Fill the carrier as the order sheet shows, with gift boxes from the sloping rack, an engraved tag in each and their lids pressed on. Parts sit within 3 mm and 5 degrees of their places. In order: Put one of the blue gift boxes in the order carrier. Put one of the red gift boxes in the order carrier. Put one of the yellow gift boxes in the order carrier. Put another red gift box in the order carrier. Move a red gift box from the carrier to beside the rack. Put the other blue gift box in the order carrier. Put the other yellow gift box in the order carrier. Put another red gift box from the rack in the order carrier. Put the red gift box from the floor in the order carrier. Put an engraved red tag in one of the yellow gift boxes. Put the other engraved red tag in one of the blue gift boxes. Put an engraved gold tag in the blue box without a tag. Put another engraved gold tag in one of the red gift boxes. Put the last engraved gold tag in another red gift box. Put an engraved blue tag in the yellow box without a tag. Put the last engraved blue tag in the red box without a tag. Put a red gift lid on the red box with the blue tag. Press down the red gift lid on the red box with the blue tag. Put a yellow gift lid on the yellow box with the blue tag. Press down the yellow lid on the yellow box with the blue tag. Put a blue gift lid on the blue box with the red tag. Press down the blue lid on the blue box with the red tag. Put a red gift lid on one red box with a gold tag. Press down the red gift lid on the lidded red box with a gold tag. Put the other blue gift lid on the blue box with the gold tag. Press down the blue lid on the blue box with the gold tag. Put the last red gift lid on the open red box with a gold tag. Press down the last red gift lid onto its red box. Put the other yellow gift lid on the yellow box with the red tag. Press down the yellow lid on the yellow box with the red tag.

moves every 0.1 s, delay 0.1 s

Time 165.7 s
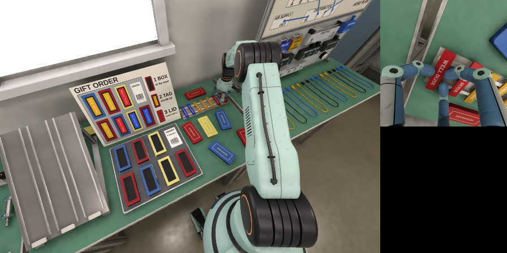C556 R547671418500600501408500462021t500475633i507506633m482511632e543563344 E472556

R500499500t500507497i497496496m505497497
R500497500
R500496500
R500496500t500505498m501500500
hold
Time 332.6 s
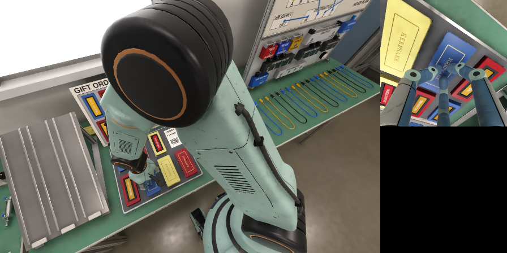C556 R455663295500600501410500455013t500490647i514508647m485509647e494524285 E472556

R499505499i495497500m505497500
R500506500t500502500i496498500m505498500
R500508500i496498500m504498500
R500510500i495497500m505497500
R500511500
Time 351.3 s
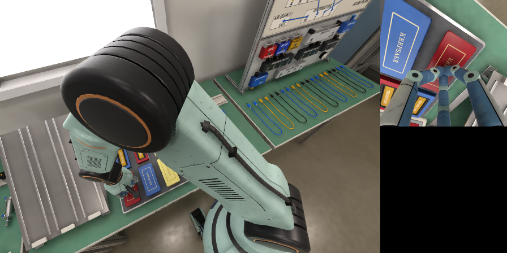C556 R435664286498600500410498456000t500493646i507504646m493504646e484529280 E472556

R501510499t500505498i493496496m507496496
R501505499t500510495i487493492m513492492
R502497500t500513493i483491489m517491489
R503489501i484491490
R510486508t500508496i489493493m511493493
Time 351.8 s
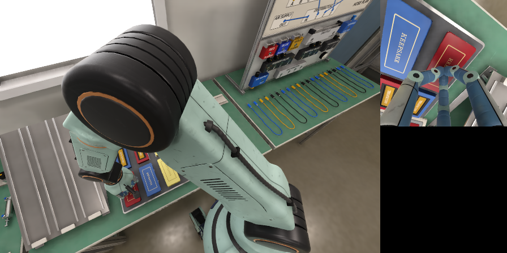C556 R436663286498600500410498456000t500494646i506504646m494504646e486529280 E472556

R519490515500501500500t500499499i499499498m501499498
R528497523500502500500t500490500i508504500m492504500
R533500529500502499500t500493501i506503501m494503501
R537499531500502499500t500487501i512507501m488507501
R538498532500502499500t500494501i506504501m494504501
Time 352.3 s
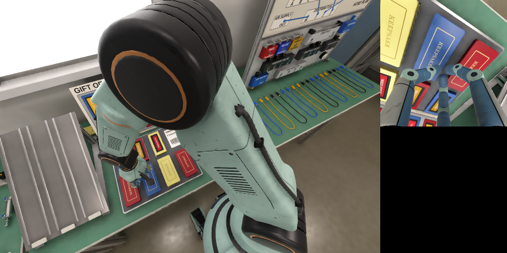C556 R449659297498600499409498458011t500486646i511506646m488506646e494524284 E472556

R539498533501503499500t500488500i512507500m489507500
R538499532t500496500i505503500m496503500
R538500532500502499500t500487500i511507500m489507500
R538500532500502499500t500495500i504502500m495503500
R538499532501502499500t500487500i512507500m488507500
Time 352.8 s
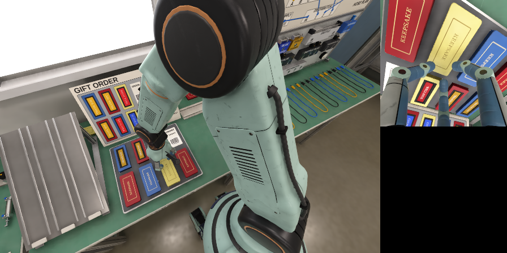C556 R470659315499600499407499462040t500471647i524514647m476514647e506520292 E472556

R538498531501503499500t500496500i504502500m496502500
R537499531501503499500t500488500i511506500m489506500
R538500532501502499500t500496500i504502500m496502500
R536502532500502499500t500492500i508505500m492504500
R535503532500503499500i504503500m496502500
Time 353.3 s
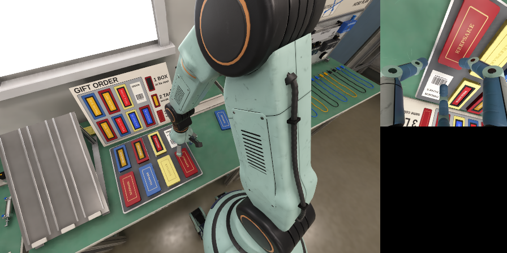C556 R491658332499600500406499466064t500459647i534520647m465520647e516519298 E472556

R534503533t500494500i506503500m495503500
R533501532501502499500t500496500i504502500m496503500
R534501532501503499500t500496500i504502500m496503500
R535502532t500496500i504502500m496502500
R535502532501502499500
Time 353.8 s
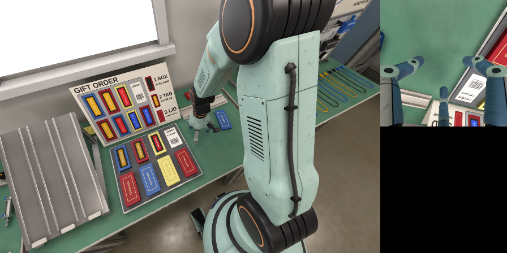C556 R510659350499600500404499471079t500452647i541524647m459524647e523521307 E472556

R536502530500503499500t500497500i503502500m496502500
R536501530500503500500
R535500531501502500500t500497500i503502500m497502500
R535500531501502499500
R533502529500502499500t500497500i503502500m498501500
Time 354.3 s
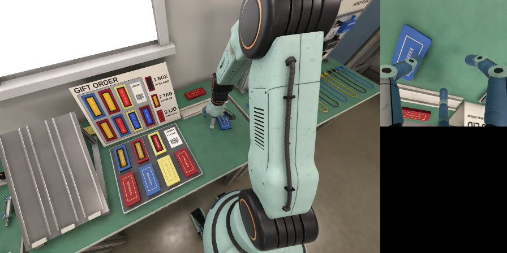C556 R530660367499600500403499475088t500448647i545526647m455526647e532526315 E472556

R526504524500502499500
R519507517
R511510510501501500500
R505512505
R502512502
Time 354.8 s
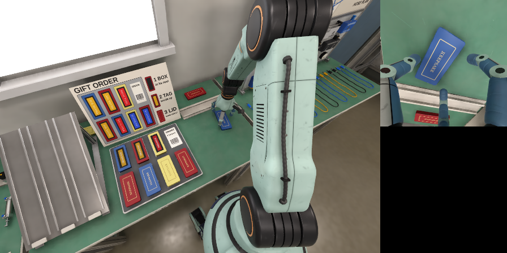C556 R541663377499600500403499477093t500446647i547527647m453527647e538531323 E472556

R501510501
R500506500
hold
hold
hold
R500502500
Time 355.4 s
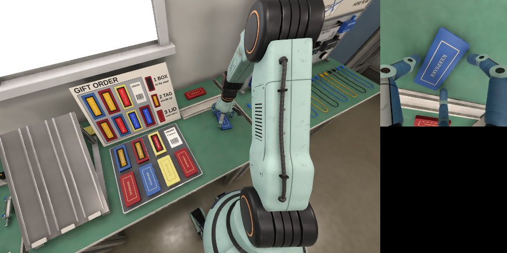C556 R541667377500600500403500478093t500446647i547527647m453527647e539534325 E472556

R499505500
R499506500
R499506501
R500505501
R500505500
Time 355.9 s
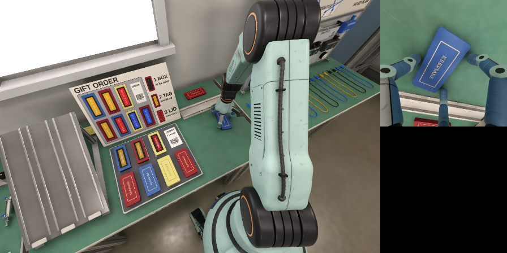C556 R541669377500600500403500477093t500446647i547527647m453527647e538535327 E472556

hold
hold
hold
Rt500512500i490494500m510494500
hold
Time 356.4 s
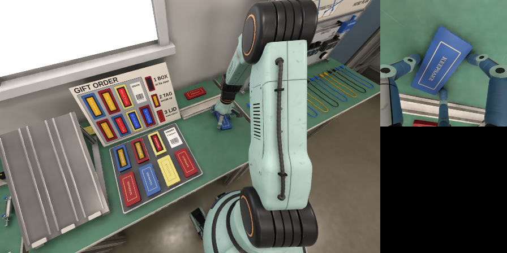C556 R541670377500600500403500478092t500446647i547527647m453527647e538536327 E472556

R499501500t500502500i499499500m501500500
Rt500503499i497497499m504497499
Rt500509498i491493498m509493498
Rt500514498i484490497m517490497
Rt500513498m513491497
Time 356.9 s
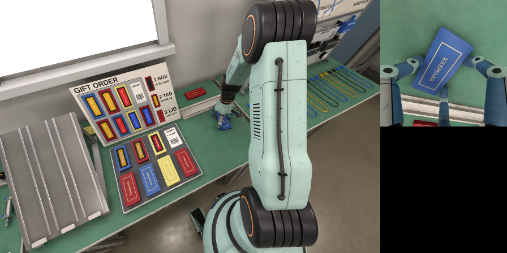C556 R541671377500600500403500478074t500452647i538523646m463523646e538536327 E472556

Rt500519497i487489497m512489497
Rt500517497i494490498m505490498
Rt500515498i499491499m501491499
Rt500512498i503491500m496492500
Rt500511499i505493501m494493501
Rt500510499i505494500m494494500
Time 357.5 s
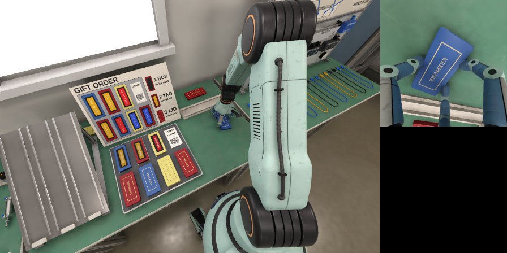C556 R541671377500600500403500477066t500452647i531522646m470521646e538536327 E472556

Rt500510499
Rt500511498i503493499m499493499
Rt500517497i497490498m505490498
Rt500520496i493487497m508487497
R501498500m509486497
R501496500t500518497i495487498m507487497
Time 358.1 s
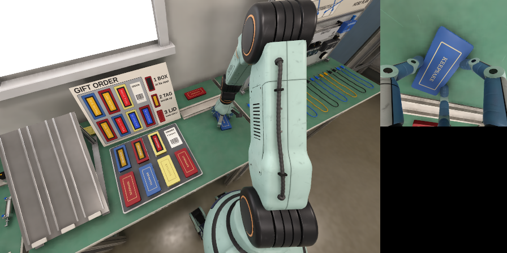C556 R541670377500600500403500478068t500452647i533521645m467521646e538536327 E472556

R500492499t500517498i497488499m505488498
R500489499t500516498i499489499m502489499
R499485500t500515498i500490499
R498480500m501490499
R494480497i500491499
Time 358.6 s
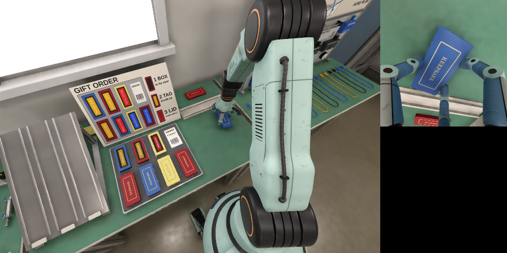C556 R541664377500600500403500477068t500452647i533520646m468521646e538533324 E472556

R487483493500499500500t500515498m500490499
R477489489
R468495486499498500500
R463499484500498500500
R462501483500498500500
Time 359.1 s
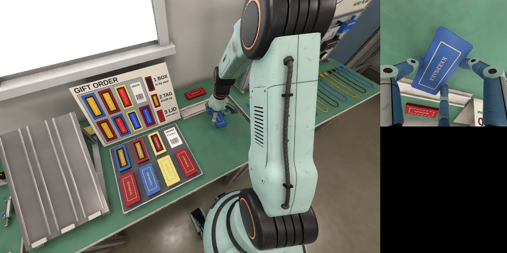C556 R529658371500600500403500475068t500452647i533520646m467520646e534527318 E472556

R461500481500498500500
R461499481500498500500
R461498481499498501500
R461499482499498501500
R461500482500498501500
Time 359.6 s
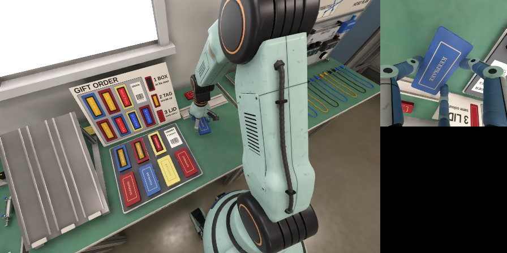C556 R510658362500600500404500472068t500452647i533520646m467520646e524525312 E472556

R460500480500498501500
R460500480500498500500
R460500482500498500500
R460500483499498501500
R461500483499498501500
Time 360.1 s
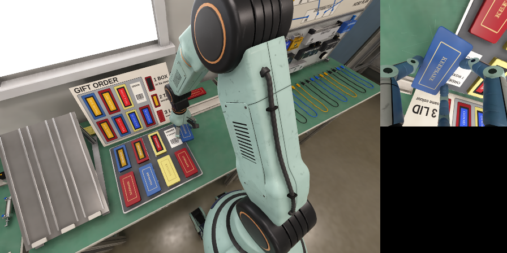C556 R486658351500600501405501468068t500452647i533520646m467520646e514525308 E472556

R461500482500497501500
R462500481
R461500480500498501500
R460500481500498501500
R461500481500498500500
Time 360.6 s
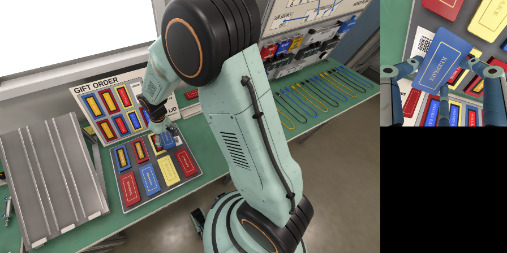C556 R464658341500600501407500464068t500452647i533520646m467520646e505527304 E472556

R462500481499498500500
R461500482499498501500
R462499483500498501500
R461499482500498501500
R461500481500498500500
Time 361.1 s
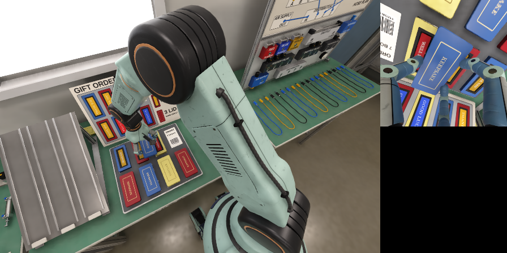C556 R443657331500600501408500461068t500452647i533520646m467520646e494531299 E472556

R462500482500498500500
R462500483500497501500
R465500484
R470501486
R477502490500499501500
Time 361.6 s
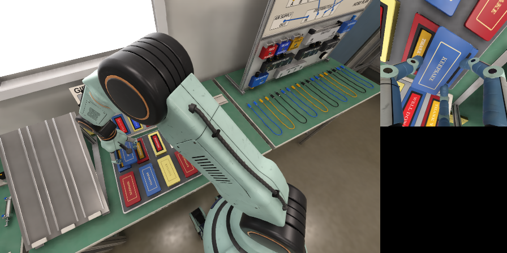C556 R423657322500600501409500458068t500452647i533520646m467520646e484537295 E472556

R483505493
R490508496500499500500
R494510497
R497509498
R499507499500500501500
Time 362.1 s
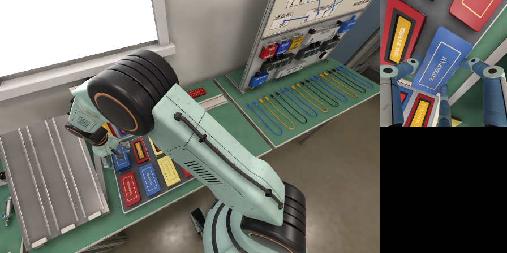C556 R416661318500600501410500456068t500452647i533520646m467520646e478542294 E472556

R500505500
hold
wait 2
R501501500
R501502500
hold
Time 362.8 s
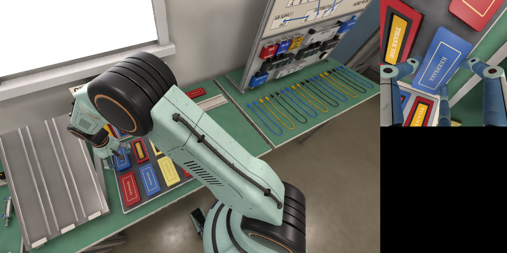C556 R416663318499600501410499456068t500452647i533520646m467520646e477543294 E472556

hold
hold
R500501499
R500503499
R500504500
R500504500
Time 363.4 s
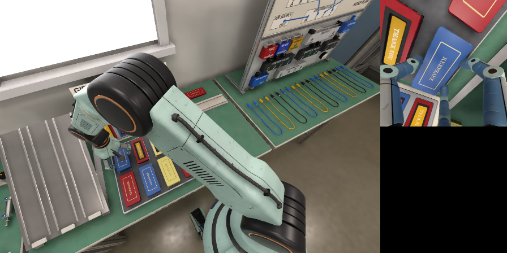C556 R416664318499600501410499456068t500452647i533520646m467520646e477544294 E472556

R500503500
R500503500
R500503500
R500503500
hold
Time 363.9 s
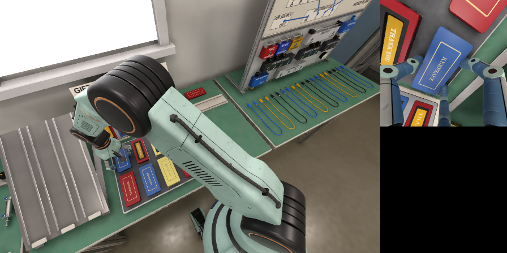C556 R416666318499600501410499456068t500452647i533520646m467520646e476545294 E472556

hold
Rt500511499i499495500m502495499
Rt500504500i500498500m500498500
Rt500499500i501500500m499500500
Rt500497500i503501500m497501500
Rt500495500i505502500m495502500
Rt500490500i515507500m485508500
Rt500493500i515506500m487506500
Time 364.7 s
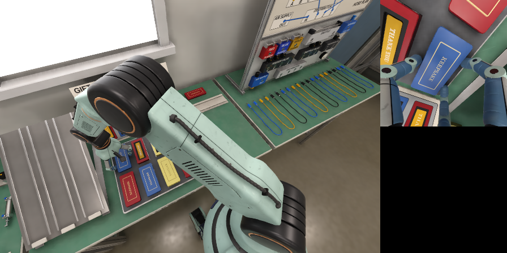C556 R416666318499600501410499456077t500447647i537523646m464522647e476545294 E472556

Rt500500499i509504500m491504500
Ri502501500m497501500
hold
Rt500501500
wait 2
R500495501
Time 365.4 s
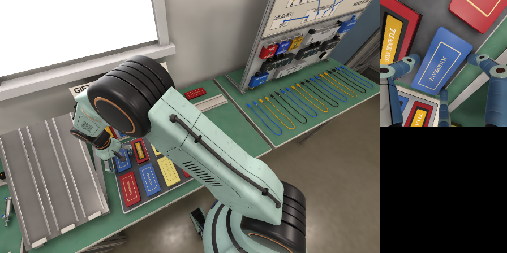C556 R416666318499600501410499456094t500445646i548528647m453528647e476545294 E472556

R500491501t500504500i497498500m503498500
R501490500i495497500m505497500
R502491500t500504500i496498500m503498500
R502494501t500512500i490494500m510494500
R503498502t500512500i490494500m510494500
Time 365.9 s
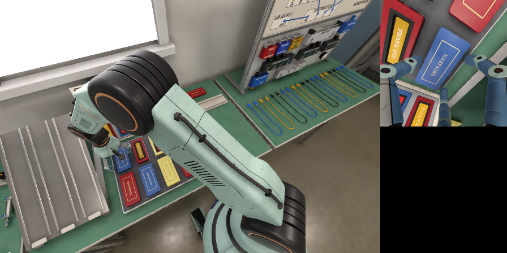C556 R416662318499600501410499456085t500449646i543525647m456525647e478543294 E472556

R503500502t500512500i490494500m510494500
R503500502t500512500i490494500m511494500
R503500502t500512500i490494500m511494500
R504500501t500505500i495497500m505497500
R504500501t500505500i495497500m505497500
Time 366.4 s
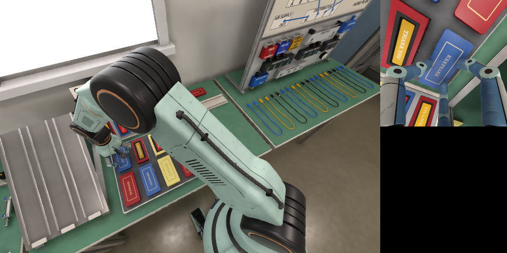C556 R418662319499600501410499456047t500470646i528516647m472516647e479542294 E472556

Rt500505500i495497500m505497500
R501500500
Rt500505500i495497500m505497500
R500502500t500505500i495497500m505497500
R500505501i495497500m505497500
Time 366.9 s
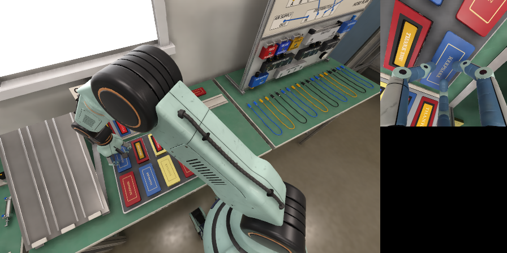C556 R419662320499600501410499456033t500476646i522513647m479513647e480541294 E472556

R500506501t500505500i495497500m505497500
R499505500t500505500i495497499m505497499
R500504499t500505500i495497500m505497500
R500506499t500504500i496498500m505497500
R500507499t500504500i497498500
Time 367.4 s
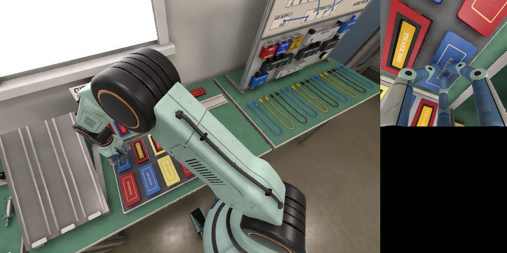C556 R419664320499600501410499456016t500484646i514508646m486508646e479542295 E472556

R500509499t500503501i497498501m504498501
R500510499t500503501i497499501m503498501
R501512499t500502501i498499501m503498501
R501513499t500503501i497499501m503498501
R501514500i498499501m502499501
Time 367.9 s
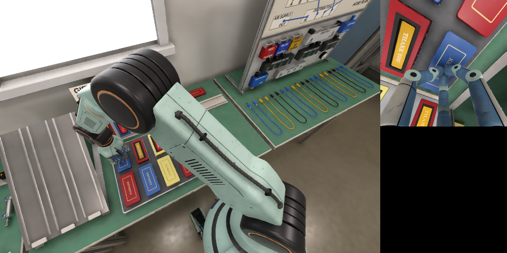C556 R418664320499600501410499456000t500492645i508504645m494504646e478543295 E472556

Rt500502501i498499501m502498501
R500515499t500503501i497498501m503498501
Rt500503501
Ri496498500
R500515499t500505497i493496496m507496496
R501512499t500510494i487492492m513492491
R501506499t500514492i482490488m518489488
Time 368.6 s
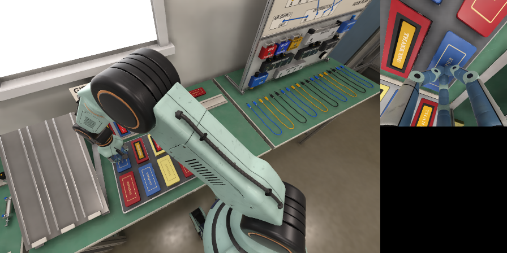C556 R418664320499600501410499456000t500493647i507504647m494504647e478543295 E472556

R502497500
R503489501i483490489
R511487507500504500500t500509494i488493492m513492491
R522491513500508500500t500501498i497499497m502498497
R532496519499511500500t500493500i505503500m494503499
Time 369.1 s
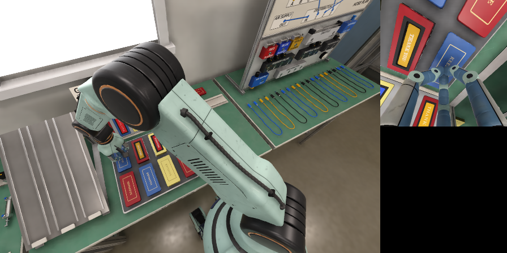C556 R421660321499600501409500458000t500494646i506503647m495503647e481539295 E472556

R539499522499512500500
R543500524500513499500t500490501i508505501m491505501
R544500525500514499500t500494501m494504501
R544500525500514500500t500492500i508505500m492505500
R544499525500514500500t500496500i505503500m495503500
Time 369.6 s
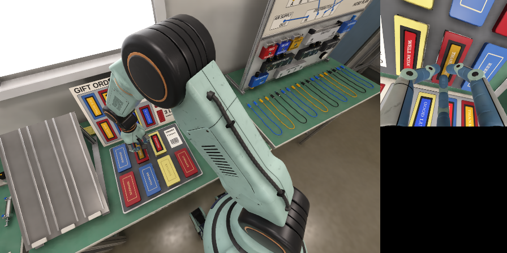C556 R440659331499600500402499478014t500484647i512507647m487507646e492533300 E472556

R545498526500514499500t500492500i508504500m492504500
R545499526500514499500t500495500i505503500m495503500
R545499526500514499500t500492500i507504500m493504500
R544500525500514499500t500496500i504503500m496503500
R545500525500514499500t500492500i507504500m493504500
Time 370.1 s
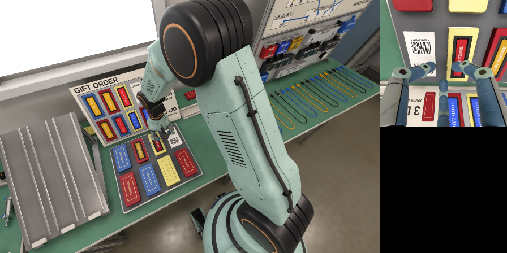C556 R467658347499600500400499507036t500474647i522513647m478513646e505529306 E472556

R545499524501514499500t500495500i505503500m495503500
R545500523501514499500t500492500i508504500m492504500
R544500524500514500500t500496500i504502500m496503500
R543500526500514500500t500492500i508504500m492504500
R542499529500515499500t500495500i504503500m496503500
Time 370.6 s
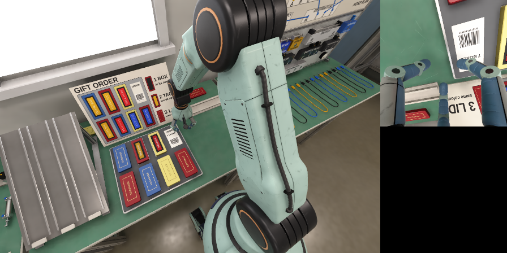C556 R491658360499600500406499534056t500464647i531518647m469518647e516527312 E472556

R537500533500516499500t500491500i508505500m492505500
R531501536500516499500t500495500i504503500m496502500
R525501541500515499500t500493500i507504500m493504500
R518501545501514499500
R509502546501514500500t500495500i504502500m496503500
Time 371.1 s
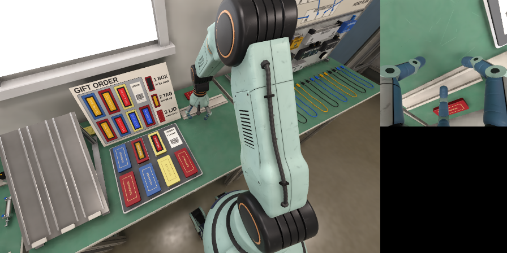C556 R510658379500600500420500559075t500454647i539523647m461523647e525532321 E472556

R502501548501513500500t500496500i503502500m497502500
R495501548500512500500
R492502547500512500500t500498500i503502500m497501500
R491503548501511500500i502501500
R491502548501511500500t500498500i502501500m497501500
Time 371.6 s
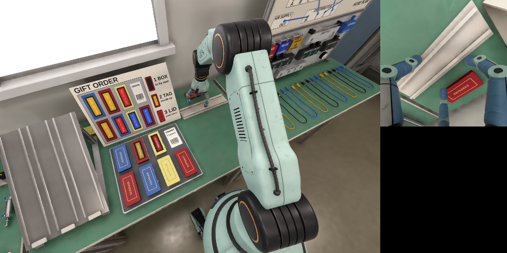C556 R511659402500600499435500576086t500449647i544525647m456526647e525548334 E472556

R491501546501511500500i502501500
R491502544501510500500t500498500
R492504537501509500500m499501500
R494507527502507500500
R496511516
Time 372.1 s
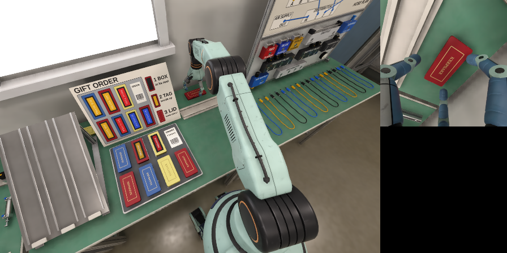C556 R506660428500600499453501588092t500446647i546527647m453527647e524577346 E472556

R498513507501501500500
R499513503
R499510502
R499505501
hold
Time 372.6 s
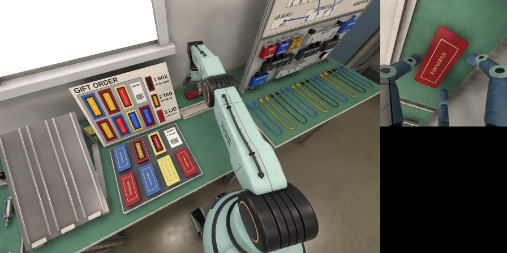C556 R505666433500600500456500590092t500446647i547527647m453527647e524592349 E472556

hold
R500503499
R501506499
R501507499
R500506500
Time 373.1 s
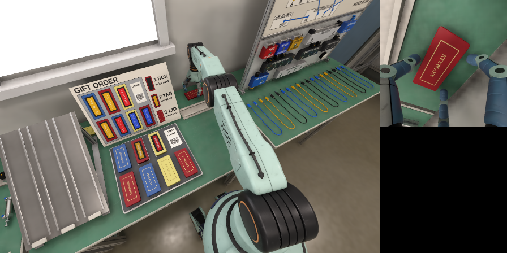C556 R505668433500600500456500590092t500446647i547527647m453527647e523592348 E472556

R500506500
R500505500
R500503500
hold
hold
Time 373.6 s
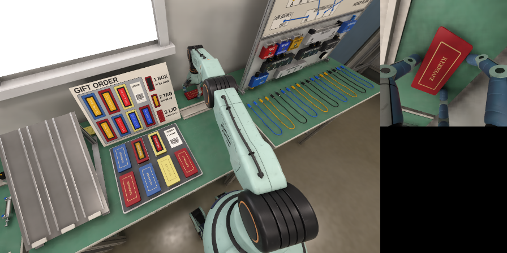C556 R505670433500600500456500590092t500446647i546527647m453527647e523593349 E472556

Rt500512500i490494500m510494500
Rt500503500i495497500m505497500
R500501500t500508499i488493499m511494499
Rt500512498i483490497m515491497
Rt500515497i483490497m515491497
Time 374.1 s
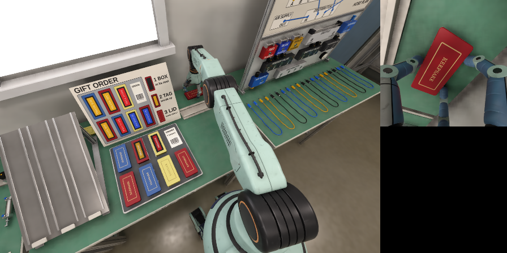C556 R505670433500600500456500590078t500451647i540524646m461524646e523593349 E472556

R500501500500500500500t500519497i486489497m513489497
Rt500521496i493489498m507489498
Rt500516498i499489499m501490499
Rt500513498i503490500m497490500
Rt500511498i504491500m495492500
Rt500510499i505493500m495494500
Rt500510499i505494500
R500500500t500512499i504493500m497494500
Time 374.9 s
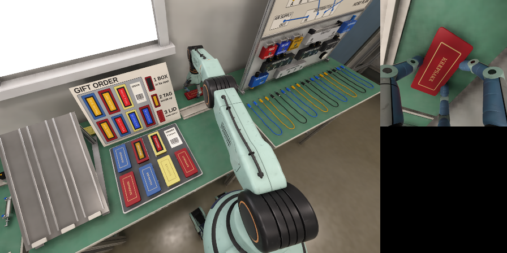C556 R505671433500600500456500590066t500452646i531522646m469521646e523593349 E472556

Rt500514498i501490499m499491499
Rt500517498i500488499m501489499
R500499500t500516498
R500496500
R500492500m500489499
R501489499
R501485497
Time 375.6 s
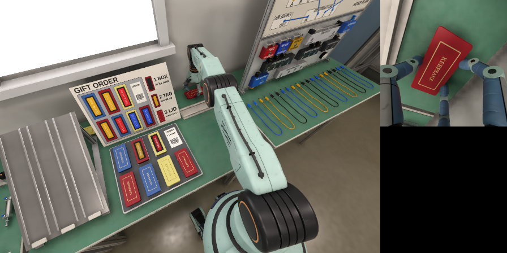C556 R505668432500600500456500590067t500451647i532520646m468520646e523592348 E472556

R502479496
R503479492500499500500
R504483485500496500500
R505488475499493500500t500516498i501491499m499490499
R507494466499491500500
